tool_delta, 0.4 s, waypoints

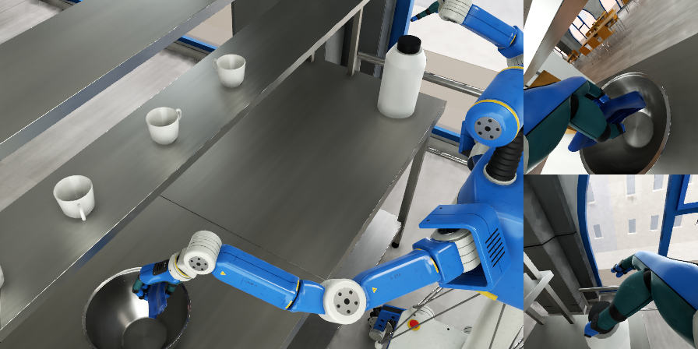R 535 868 1646, -49 64 59, 77 0 64, 96, tips 15 -13 123, 21 106 124, 4 106 125. L -249 1118 742, -10 99 0, 99 10 -3, 26, tips 16 -26 124, 20 -66 125, 3 -68 124. Camera 1286, 0 70 72, 100 0 0

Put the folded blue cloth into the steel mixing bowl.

R500500500500500500500t500500500i500500499m500499500 L481470549502498491485t501471490i500520492m501509497
